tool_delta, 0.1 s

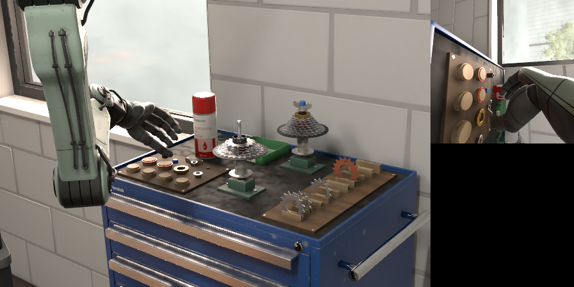R -150 588 1691, 72 70 7, 1 -11 99, 54, tips 20 19 149, 27 92 150, 5 92 149, -16 94 145. Base. Camera 656, -2 33 94, 100 5 0

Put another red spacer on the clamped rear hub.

R518505507499501499501t500500500i501500500m500500500r500501500
